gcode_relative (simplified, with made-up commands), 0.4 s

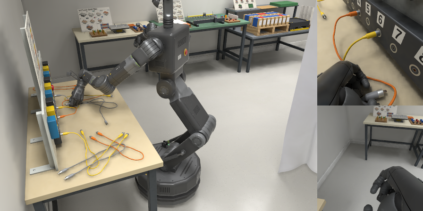R 428 -305 236, 43 36 -83, 64 -77 0, 12, tips 17 28 106, 17 66 108, 6 44 74, -10 40 66, -21 39 60. L 561 352 7, 55 20 -81, 58 -79 20, 12, tips 19 -28 106, 17 -66 108, 7 -44 74, -10 -40 66, -21 -39 59. Base. Camera -698 1547 880, 39 -78 -48, -90 -44 -2

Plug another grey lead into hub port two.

T1 G91 G1 X0.0 Y0.0 Z0.0 A0.0 B0.0 C0.0 S12.5
T2 G91 G1 X-4.7 Y7.2 Z-1.8 A0.0 B0.4 C2.6 S12.4
